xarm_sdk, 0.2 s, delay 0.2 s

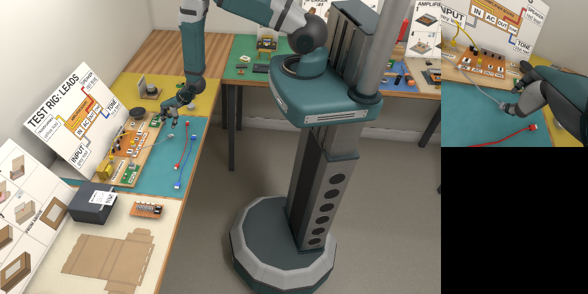R 511 -200 881, 16 16 -97, 72 -69 0, 17, tips 15 24 124, 15 70 126, 6 43 74. Base. Camera 425 836 1711, -9 -72 -69, -99 14 -2
arm.set_servo_cartesian([510.6, -200.3, 880.9, -179.9, -13.1, 46.4])
arm.set_gripper_position(150)
arm.move_thumb(15.3, 24.5, 124.3)
arm.move_index(15.4, 69.6, 125.7)
arm.move_middle(6.2, 43.2, 73.7)
base.move(0.0, 0.0, 0.0)

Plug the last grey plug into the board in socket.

arm.set_servo_cartesian([502.8, -216.2, 871.4, -179.9, -13.1, 44.4])
arm.move_thumb(15.2, 24.6, 124.3)
arm.move_index(14.8, 69.9, 125.8)
arm.move_middle(6.1, 43.4, 73.4)
